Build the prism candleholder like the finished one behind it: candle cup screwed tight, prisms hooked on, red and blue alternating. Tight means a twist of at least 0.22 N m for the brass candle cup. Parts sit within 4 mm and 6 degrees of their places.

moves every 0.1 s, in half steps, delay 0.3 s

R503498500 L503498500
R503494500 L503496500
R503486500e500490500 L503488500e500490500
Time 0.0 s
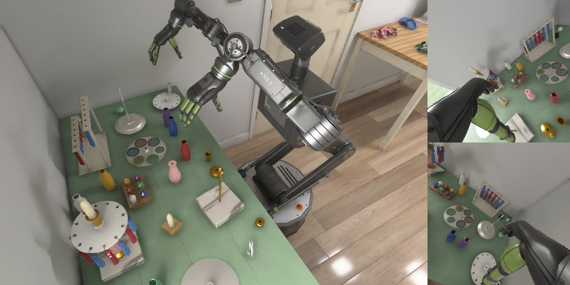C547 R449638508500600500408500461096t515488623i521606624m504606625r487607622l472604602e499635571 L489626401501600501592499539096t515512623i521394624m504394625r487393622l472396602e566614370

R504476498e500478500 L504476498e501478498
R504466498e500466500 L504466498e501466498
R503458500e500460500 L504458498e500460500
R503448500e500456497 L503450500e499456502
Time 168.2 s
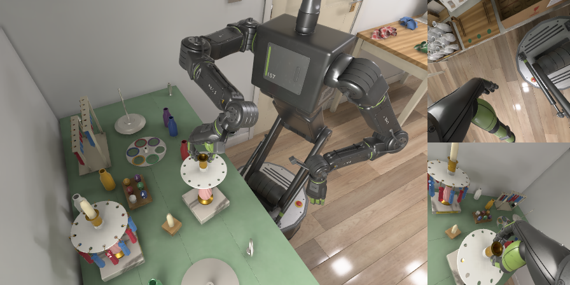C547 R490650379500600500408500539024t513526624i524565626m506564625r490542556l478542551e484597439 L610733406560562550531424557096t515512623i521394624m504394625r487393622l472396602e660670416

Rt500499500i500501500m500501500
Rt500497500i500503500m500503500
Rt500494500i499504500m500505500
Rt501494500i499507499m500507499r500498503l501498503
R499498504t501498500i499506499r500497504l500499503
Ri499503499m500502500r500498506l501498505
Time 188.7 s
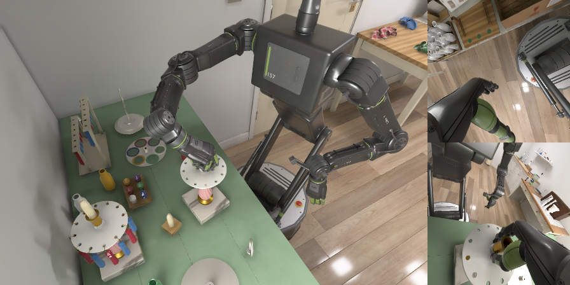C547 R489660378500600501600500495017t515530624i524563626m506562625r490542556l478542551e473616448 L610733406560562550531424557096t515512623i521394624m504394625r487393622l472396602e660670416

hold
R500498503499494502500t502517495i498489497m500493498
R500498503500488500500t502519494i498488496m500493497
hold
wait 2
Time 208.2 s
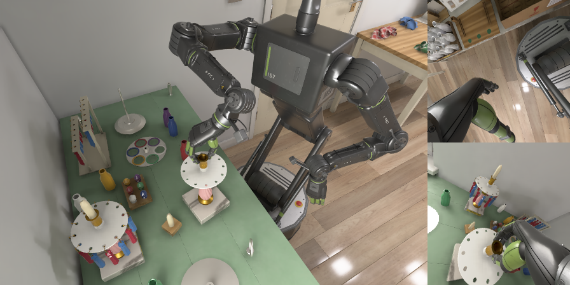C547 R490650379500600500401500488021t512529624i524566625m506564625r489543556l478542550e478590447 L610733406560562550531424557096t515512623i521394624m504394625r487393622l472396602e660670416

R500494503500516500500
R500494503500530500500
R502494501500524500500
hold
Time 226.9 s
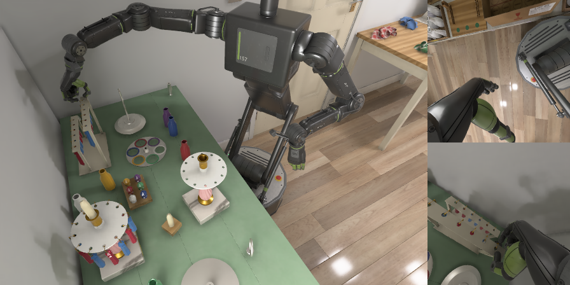C547 R362660467523597509410525464011t517529606i518565608m506544574r490540566l479539559e423602529 L597733452548562562519424562096t515512623i521394624m504394625r487393622l472396602e644671472

hold
hold
Rt501504500i501495500
R502498501t501505500
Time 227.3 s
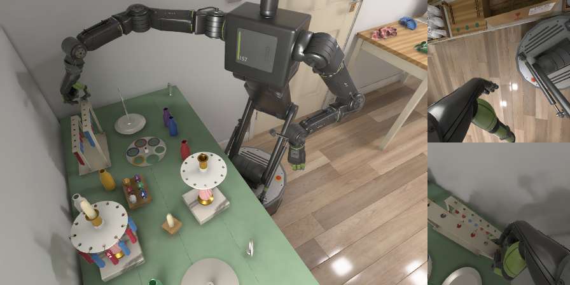C547 R362662466523597509410525464011t517529606i518565608m506544574r490540566l479539559e422603528 L597733452548562562519424562096t515512623i521394624m504394625r487393622l472396602e644671472

Ri500494499
Ri500495499
R502498501i500495500
Rt500497500i500499500
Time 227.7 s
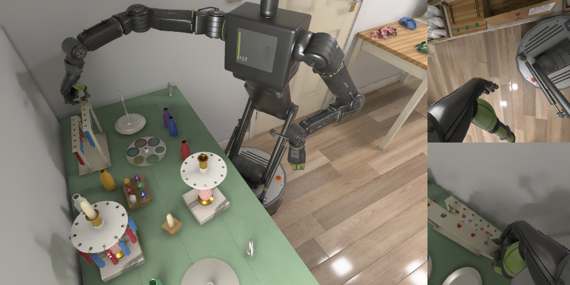C547 R362662466523597509410524464005t518532606i519561608m506544574r490540566l479539559e422603528 L597733452548562562519424562096t515512623i521394624m504394625r487393622l472396602e644671472

Rt500500499i501498498m500500499r500500499l500500499
Rt500502498i501497497m500500497r500500497l500500497
Rt500504499i501495498
Rm500500497r500500497
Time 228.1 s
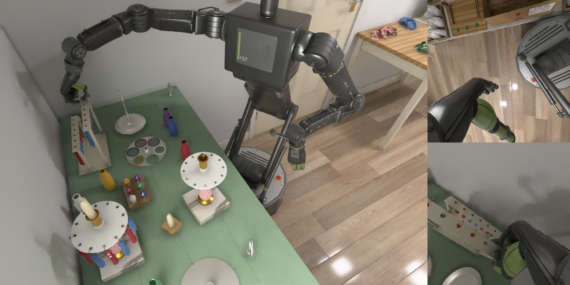C547 R361662466523597509410524464004t518532606i518559608m506544574r490540566l479539559e422603528 L597733452548562562519424562096t515512623i521394624m504394625r487393622l472396602e644671472

Rt500503499m500500497r500500497l501501498
Rm500500497l501501498
R503498500m500500497r500500497l501501498
R503494500m500500497r500501497l500500498
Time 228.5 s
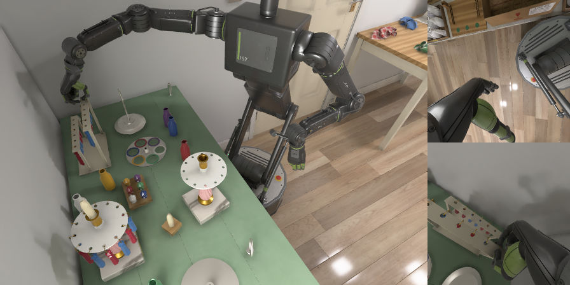C547 R361662466523597509410524464003t518533606i519559608m506544571r490540562l479539556e422603528 L597733452548562562519424562096t515512623i521394624m504394625r487393622l472396602e644671472

R503490500
Ri501495497m500500497r500501497l500500498
hold
hold
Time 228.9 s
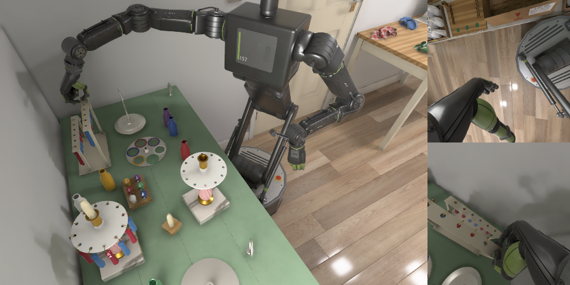C547 R361662466523597509410525464003t518533606i519559608m506544567r490541559l479540554e422603528 L597733452548562562519424562096t515512623i521394624m504394625r487393622l472396602e644671472

R504488501m500501498r500501499l500501499
R503482500
R498482499
R492486497r499501499
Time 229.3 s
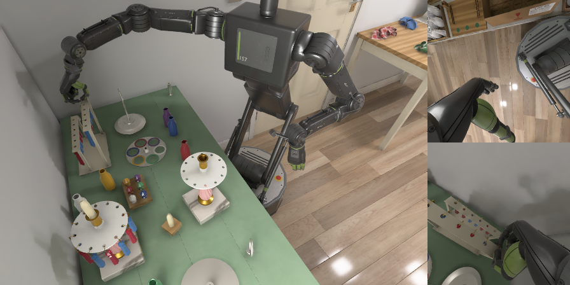C547 R361661466523597510410525464003t518533606i519559608m506544564r490541557l479540552e422603528 L596733451548562562519424562096t515512623i521394624m504394625r487393622l472396602e644671472

R485492494
R480494490
R483484490
R490470493
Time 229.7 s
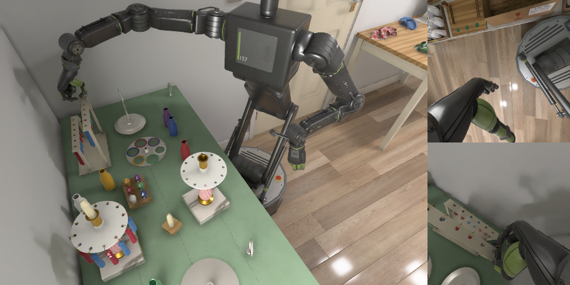C547 R360658466523597509410524464003t518533606i519558608m506545563r490542556l478541551e423602527 L597733452548562562519424562096t515512623i521394624m504394625r487393622l472396602e644671472

R497456498499500502500
R501444498
R503432500
R503424500
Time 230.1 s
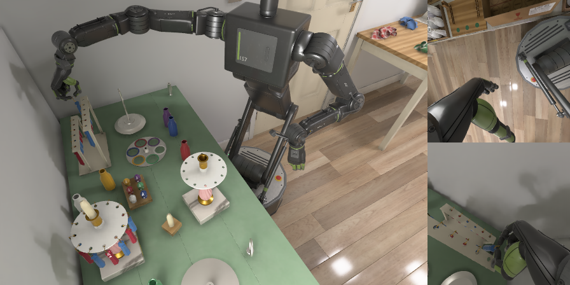C547 R356654464523597509410525464003t518533606i519558608m506545563r490542556l478541551e423602521 L596733451548562562518424562096t515512623i521394624m504394625r487393622l472396602e644671472

R503428500
R506438499e506470485
R513452495500502500500e506472495
R527462487500504500500
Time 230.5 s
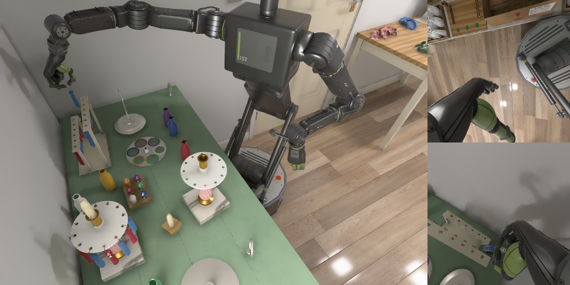C547 R356640464522597509410524464003t518533606i519558608m506545563r490542556l478541551e424597519 L597733452548562562519424562096t515512623i521394624m504394625r487393622l472396602e644671472

R543474477500508500500
R558480467500512500500
R570484457500514500500
R578488445502516501500
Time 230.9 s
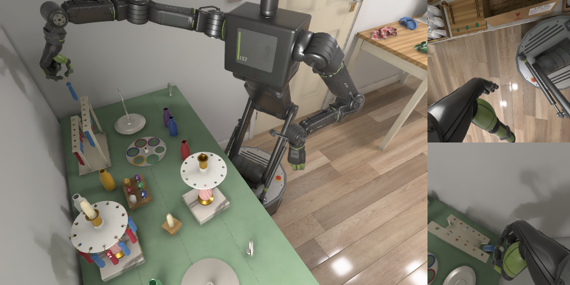C547 R360631462523597508409524466003t518533606i519558608m506545563r490542556l478541551e425591518 L597733452548562562519424562096t515512623i521394624m504394625r487393622l472396602e644671472

R584494437500516500500e506484482
R589500431500518500500e509482470
R587504430500520500500e510486458
R586506428500520500500e513488450
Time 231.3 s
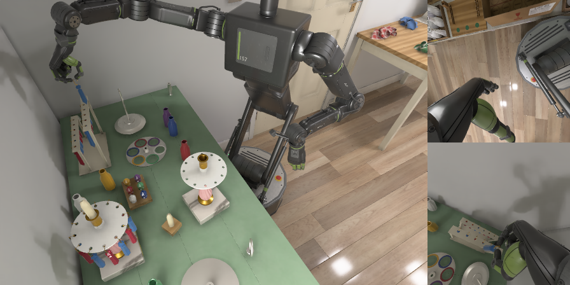C547 R375628451523597506406524476003t518533606i519558608m506545563r490542556l478541551e425589520 L597733452548562562519424562096t515512623i521394624m504394625r487393622l472396602e644671472

R584512430500518500500e515490444
R586516431500518500500e519494440
R583518432498520499500e523496437
R583518432498520499500e527498431
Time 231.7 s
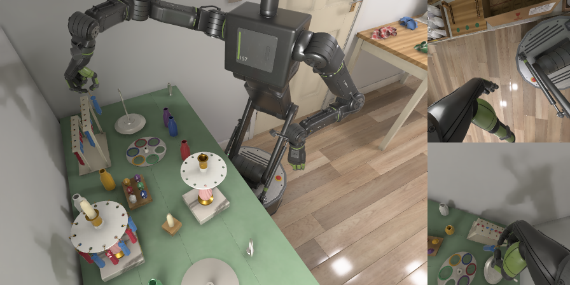C547 R394630435523597503403524490003t518533606i519558608m506545563r490542556l478541551e428586511 L597733451548562562519424562096t515512623i521394624m504394625r487393622l472396602e644670472

R584522434500518500500e531502429
R585526436500518500500e535506427
R584528437498520499500e538510426
R585532440498520499500e542514427
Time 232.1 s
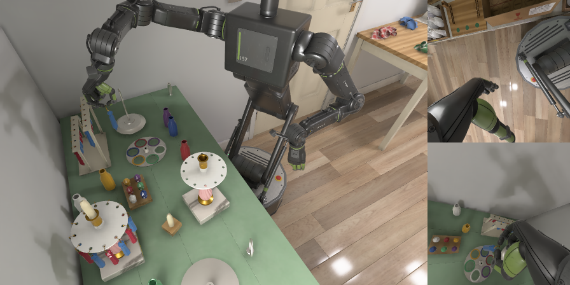C547 R412635420524597499403524504003t518533606i519558608m506545563r490542556l478541551e432585498 L597733451548562562519424562096t515512623i521394624m504394625r487393622l472396602e644671472

R585536443500520500500e549516432
R586540446500518500500
R586542451499518502500
R587546457499518502500
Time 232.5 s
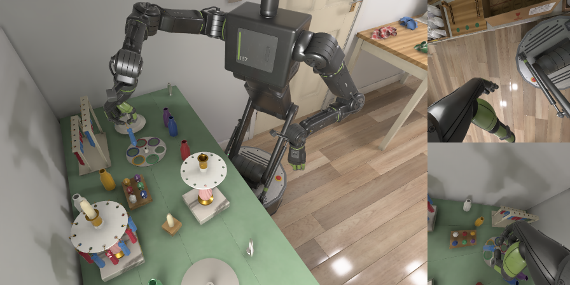C547 R430642405524597496405525518003t518533606i519558608m506545563r490542556l478541551e441587482 L597733451548562562519424562096t515512623i521394624m504394625r487393622l472396602e644670472

R584546464498516499500
R577546471498514499500e551526456
R568540480500512500500
R559532486500508500500
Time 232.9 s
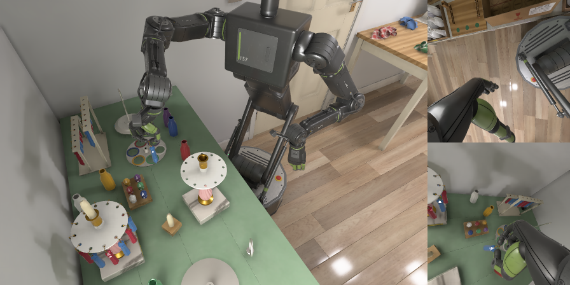C547 R449652394523597493408524531003t518533606i519558608m506545563r490542556l478541551e452593467 L597733451548562562519424562096t515512623i521394624m504394625r487393622l472396602e644670472

R547524489498504499500
R536516491e519526484
R520506497
R504500501500500500500
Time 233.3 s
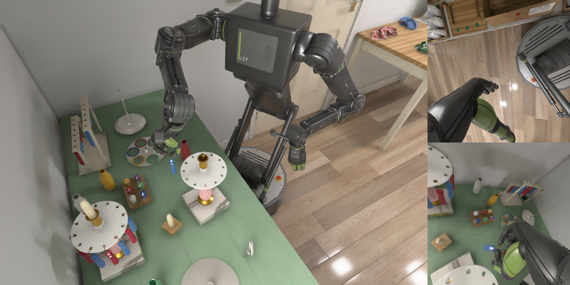C547 R464661389522597491411524538003t518533606i519558608m506545563r490542556l478541551e463598459 L597733451548562562519424562096t515512623i521394624m504394625r487393622l472396602e644671472

hold
hold
hold
hold
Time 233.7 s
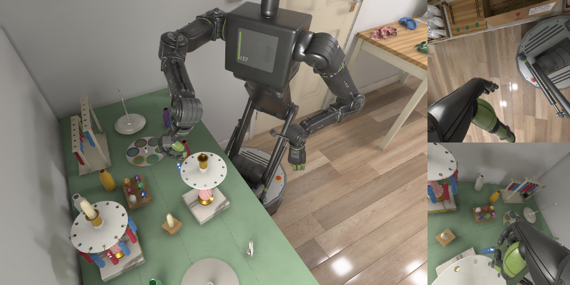C547 R467662388522597490411524539003t518533606i519558608m506545563r490542556l478541551e465601457 L597733451548562562519424562096t515512623i521394624m504394625r487393622l472396602e644670472

R498498503
R497498505t500503497i500496498r500501500
hold
hold
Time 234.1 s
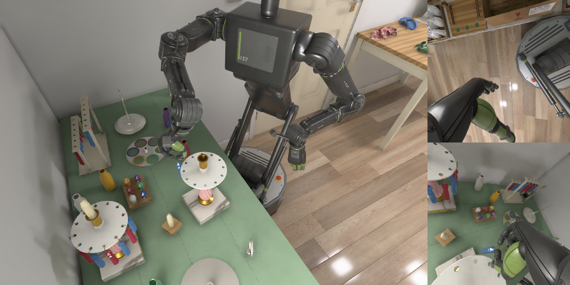C547 R467662388522597491411524539003t518533606i519558608m506545563r490542556l478541551e465601457 L597733451548562562519424562096t515512623i521394624m504394625r487393622l472396602e644670472

hold
R507496500503500507500
R514496498505500511500
R518496496505500513500e537514480
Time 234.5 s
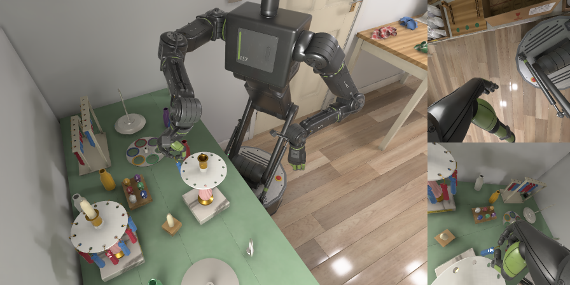C547 R467663388522597490411524539003t518534606i518559608m506545563r490543556l478541551e465601457 L597733451548562562519424562096t515512623i521394624m504394625r487393622l472396602e644670472

R516496494505500513500e537518482
R516496494505500513500e538514488
R514496498503500510500e530508489
R514498498501500506500e523508492
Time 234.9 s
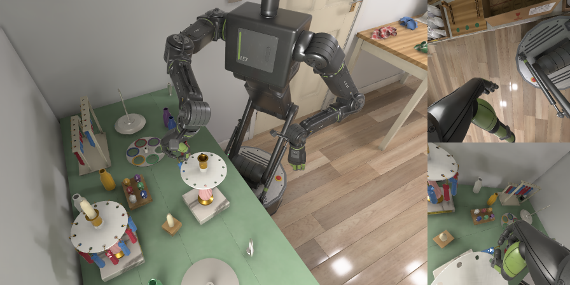C547 R469662387515599494410516540003t518534606i518559608m506545563r490543556l478541551e470603455 L597733451548562562519424562096t515512623i521394624m504394625r487393622l472396602e644670472

R512498497e517512493
R508500499
R504502501
R502504501
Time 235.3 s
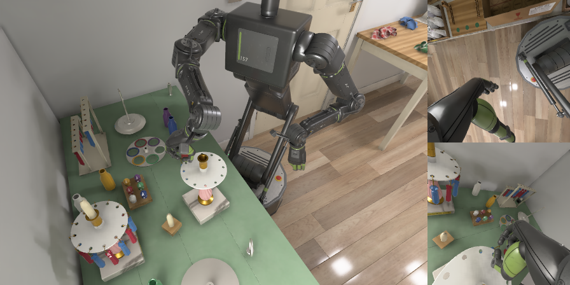C547 R472662386508600496409509540003t518534606i518559608m506545563r490543556l478541551e476605452 L597733451548562562519424562096t515512623i521394624m504394625r487393622l472396602e644671472

R500502503
R499504504
R499506504
R499506504
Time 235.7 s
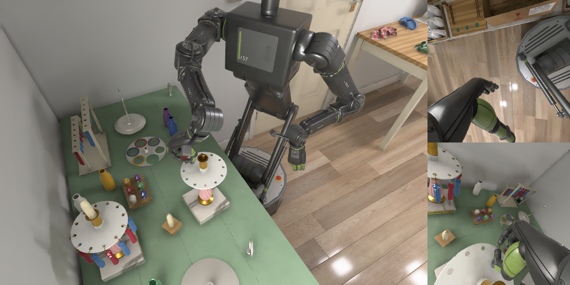C547 R473663385509600496409509540003t518534606i518559608m506545563r490543556l478541551e478607451 L597733451548562562519424562096t515512623i521394624m504394625r487393622l472396602e644670472

R500504503
R500502503
R500502503
hold
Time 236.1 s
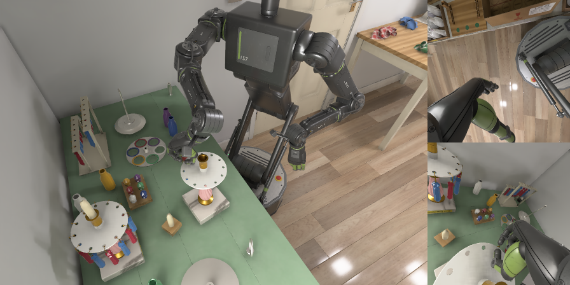C547 R473665385508600496409509540003t518534606i518559608m506545563r490543556l478541551e478607451 L597733451548562562519424562096t515512623i521394624m504394625r487393622l472396602e644670472

hold
hold
Rt499501499i500497499
Rt500499500i500499500
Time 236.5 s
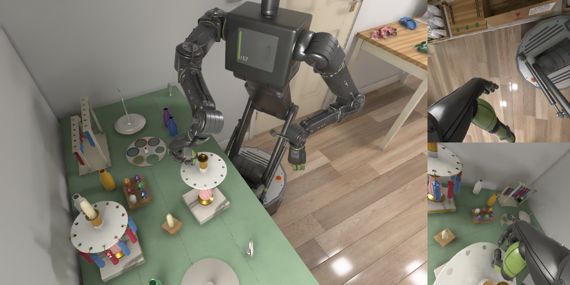C547 R473665385508600496409509540003t518534606i518559608m506545563r490543556l478541551e478608451 L597733451548562562519424562096t515512623i521394624m504394625r487393622l472396602e644670472

Rt500498501i500502500
Rt500495501i499505500
Rt500495501i499507500m500499503r500499502l500499502
Rt499497500m500500506r500500504l500499504
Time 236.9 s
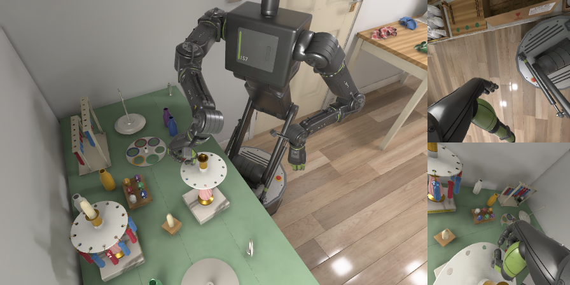C547 R473665385508600496409509540004t518533606i518559608m506545563r490543556l478541551e478608451 L597733451548562562519424562096t515512623i521394624m504394625r487393622l472396602e644670472

Rm500500506r500499505l500499503
Rm500500506r500497504l501498503
R499496504m500499505r500497504l501498503
R498490503m500499504r500498503l501499503
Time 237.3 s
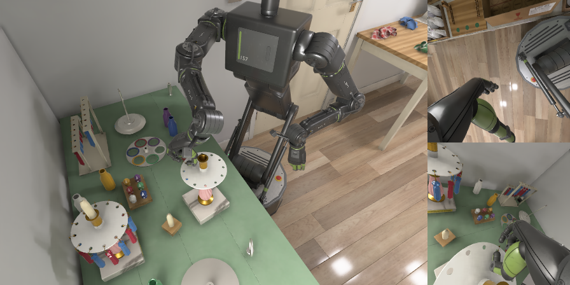C547 R473665385508600496409509540011t518528607i517565608m506544567r490543559l478540554e478608451 L597733451548562562519424562096t515512623i521394624m504394625r487393622l472396602e644670472

R495484504m500500503r500500502
R497482505r500500502l500500502
R497486505
Rr500500502
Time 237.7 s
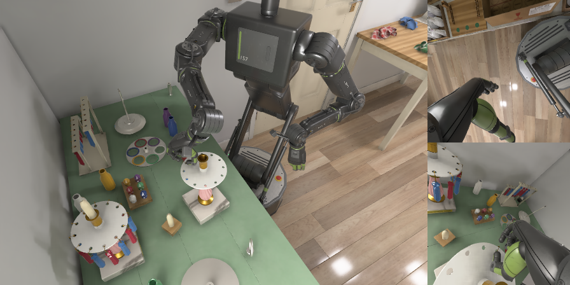C547 R473664385509600496409509540011t517528606i517566608m506543573r490540564l479539558e477608451 L597733451548562562519424562096t515512623i521394624m504394625r487393622l472396602e644670472

R498496503
hold
hold
R480494510501496498500
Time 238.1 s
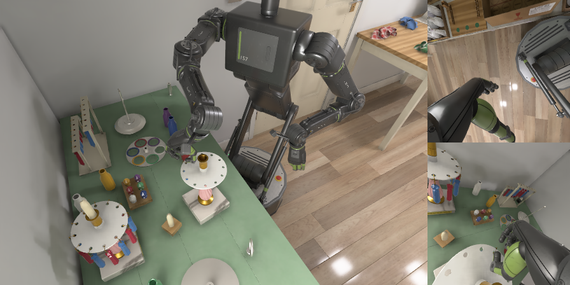C547 R473662386509600496409509540011t517528606i517566608m506544574r490540566l478538559e477606452 L597733451548562562519424562096t515512623i521394624m504394625r487393622l472396602e644670472

R460490518501492498500
R440486529500490497500
R429488538498488496500
R417488544498484496500
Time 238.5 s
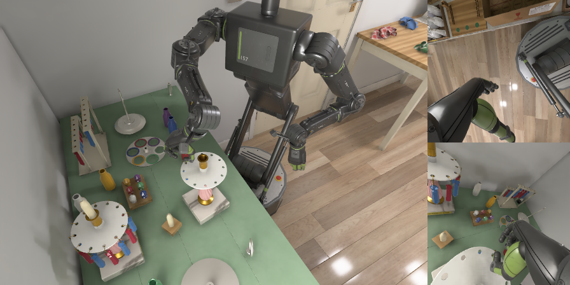C547 R470662387509600497408509538011t517528606i517566608m506544574r490540566l478538559e475606452 L597733451548562562519424562096t515512623i521394624m504394625r487393622l472396602e644670472

R411486549500480497500
R408486553500480497500
R409490555501482496500e426484573
R408490557501482496500
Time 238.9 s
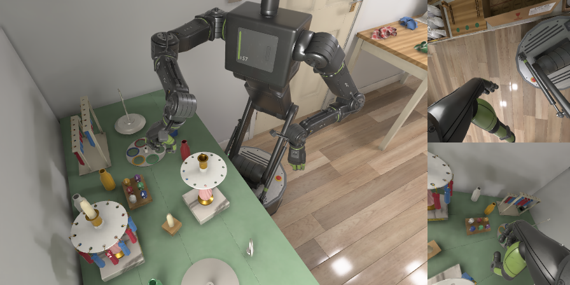C547 R454659395511599497405512528011t517528606i517566608m506544574r490540566l478538559e457603461 L597733451548562562519424562096t515512623i521394624m504394625r487393622l472396602e644670472

R409490558501480496500
R408490560500480497500
R411492559498480496500
R413492560499480494500e459496579
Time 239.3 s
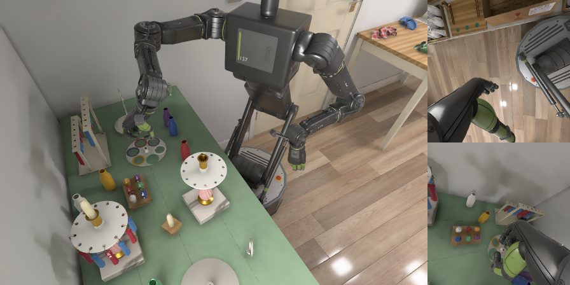C547 R434657407515599499402515514011t517528606i517566608m506544574r490540566l478538559e441601477 L597733451548562562519424562096t515512623i521394624m504394625r487393622l472396602e644671472

R411492562501480496500e467494574
R413492563501482496500e472498573
R414494562500482497500
R414496562500482497500
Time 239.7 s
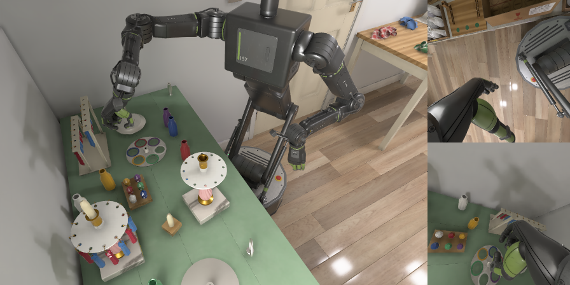C547 R414656420518598500402518498011t517528606i517566608m506544574r490540566l478538559e430600495 L597733451548562562519424562096t515512623i521394624m504394625r487393622l472396602e644671472

R415496564502482497500
R416496566502482497500
R419496565500480497500
R422500565500482497500e494506543
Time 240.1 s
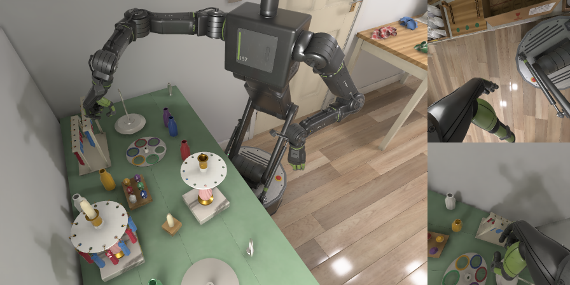C547 R395655434520598503403520485011t517528606i517566608m506544574r490540566l478538559e425601510 L597733451548562562519424562096t515512623i521394624m504394625r487393622l472396602e644671472

R425502564501484498500e497500532
R432502557501486498500
R445506549501488498500
R462512537500492500500
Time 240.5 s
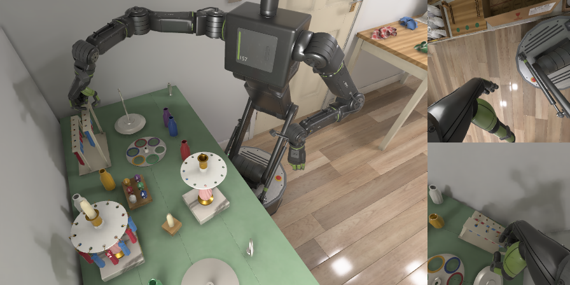C547 R377655448522597507407523472011t517528606i517566608m506544574r490540566l478538559e423603520 L597733452548562562519424562096t515512623i521394624m504394625r487393622l472396602e644670472

R477518523500496500500
R490510510500498500500
R500502503
hold
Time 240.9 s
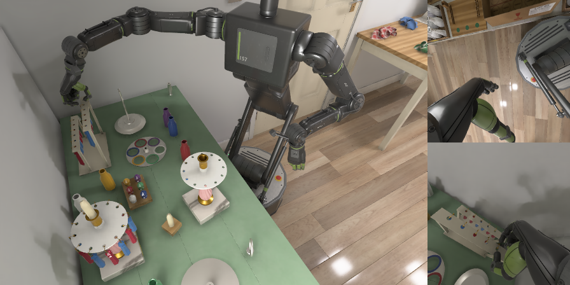C547 R366658458522597509410524465011t517528606i517566608m506544574r490540566l478538559e422605524 L597733452548562562519424562096t515512623i521394624m504394625r487393622l472396602e644671472

hold
hold
hold
R504496498
hold
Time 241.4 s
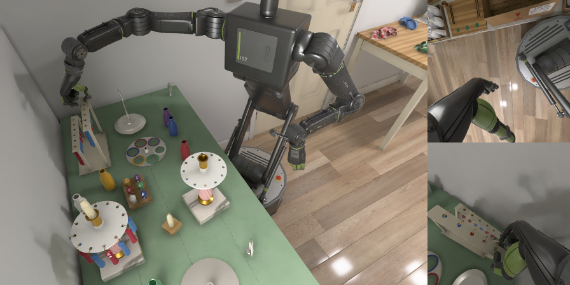C547 R365659459522597509410524464011t517528606i517566608m506544574r490540566l478538559e422606525 L597733452548562562519424562096t515512623i521394624m504394625r487393622l472396602e644671472

R504496498
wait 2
R500504497
R497512498500498500500
R497514498
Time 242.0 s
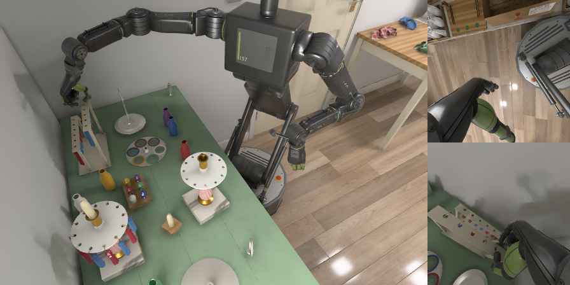C547 R366659459522597509410524464011t517528606i517566608m506544574r490540566l478538559e422606525 L597733452548562562519424562096t515512623i521394624m504394625r487393622l472396602e644671472

R501510498
R503504500
hold
R502498501
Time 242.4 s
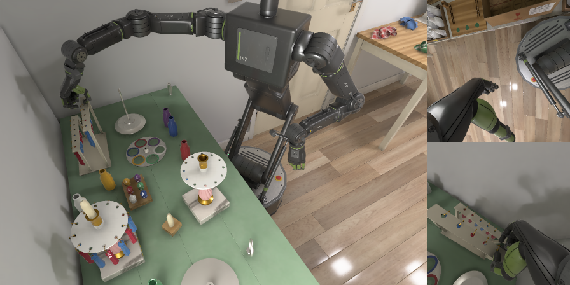C547 R365662458523597509410524463011t517528606i517566608m506544574r490540566l478538559e422607523 L597733452548562562519424562096t515512623i521394624m504394625r487393622l472396602e644671472

hold
Rt500505500i501495500
hold
Ri500495500
Ri500494500
hold
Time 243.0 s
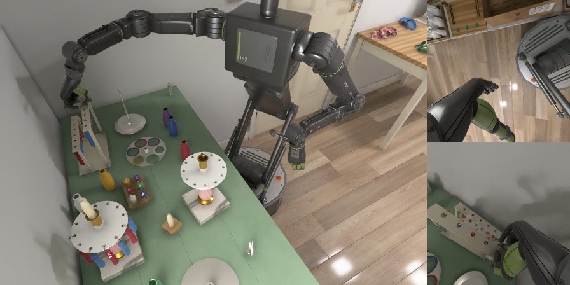C547 R365662458522597509410524463010t517529606i517565608m506544574r490540566l478538559e422607523 L597733452548562562519424562096t515512623i521394624m504394625r487393622l472396602e644671472

Rt500502500i501494499
Rt500500499i500498498
Rt501502498i501496497m500500497r500501498l501501498
Rr500500497
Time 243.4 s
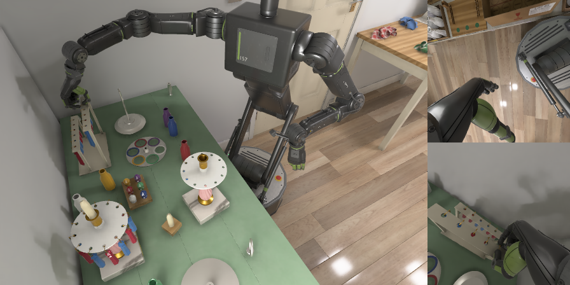C547 R365662458522597509410524463004t517533606i518559609m506544574r490540566l478538559e422607523 L597733452548562562519424562096t515512623i521394624m504394625r487393622l472396602e644671472

Rt500504499i501495498m500500497l501501497
Rm500500497r500500497
R503498500i501494497m500500497r500500497l500500498
R503496500t500504498m500500497r500500497l500500498
